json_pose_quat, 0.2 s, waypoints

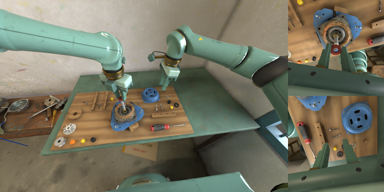R 512 -142 191, -2 15 -99, 100 3 -2, 32. L 453 63 196, 1 0 -100, -50 -87 -1, 24. Base. Camera 162 -9 525, 65 -7 -75, -11 -99 0
{"right": {"position": [0.512, -0.142, 0.191], "rotation": [0.059, -0.696, -0.714, -0.046], "gripper": 0.032}, "left": {"position": [0.453, 0.063, 0.196], "rotation": [0.003, -0.966, 0.259, -0.003], "gripper": 0.024}, "base": [0.000, 0.000, 0.000]}

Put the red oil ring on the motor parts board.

{"left": {"position": [0.440, 0.076, 0.213], "rotation": [0.003, -0.970, 0.242, -0.002], "gripper": 0.000}}
